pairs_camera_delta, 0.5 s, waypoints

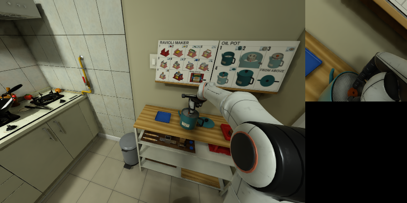R 293 79 790, 1 83 56, 19 -55 81, 10, tips 21 45 177, 22 87 178, 9 64 89, -15 61 80, -32 59 72. Camera 1419, 0 -85 -53

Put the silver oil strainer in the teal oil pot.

position x=+0 y=+5 z=+3 grip=+5 thumb thumb_x=+0 thumb_y=-3 thumb_z=+0 index index_x=+0 index_y=+3 index_z=+0 middle middle_x=+0 middle_y=+0 middle_z=+0 ring ring_x=+1 ring_y=+0 ring_z=+0 little little_x=+1 little_y=+0 little_z=+0
